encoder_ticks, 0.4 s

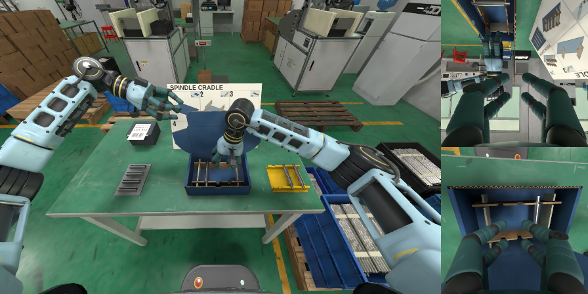R joints 72 23 -71 96 -102 93 158, 461 -14 107, 0 17 -99, -2 99 17, 21, tips 19 -19 131, 19 19 131, -19 19 131, -19 -19 131. L joints 70 48 -50 80 -54 80 32, 540 142 290, 1 -88 -47, 100 1 -1, 19, tips 19 20 131, 19 -16 131, -19 -15 131, -19 19 131. Torso joints 651. Base. Head 0 47. Camera 134 1 551, 68 0 -73, 0 -100 0
2869,2313,1235,3140,887,3111,3845,21,19,-19,131,19,19,131,-19,19,131,-19,-19,131,2848,2598,1483,2963,1438,2964,2406,19,19,20,131,19,-16,131,-19,-15,131,-19,19,131,651,0,0,2048,2047,2582

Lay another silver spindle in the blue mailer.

2854,2509,1256,3256,914,3151,3771,21,19,-18,131,19,18,131,-19,18,131,-19,-18,131,2848,2598,1483,2963,1438,2964,2406,19,19,20,131,19,-16,131,-19,-15,131,-19,19,130,651,0,0,2048,2047,2582
